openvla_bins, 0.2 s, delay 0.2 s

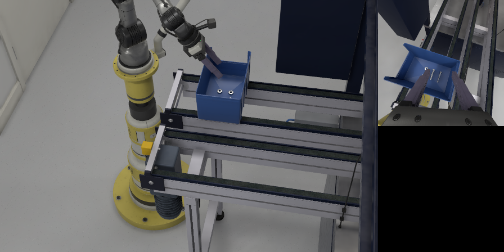R 93 -187 1903, 59 55 60, 2 73 -68, 56. Camera 2410, -5 -66 -75

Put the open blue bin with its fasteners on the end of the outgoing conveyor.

127 147 125 133 137 141 179
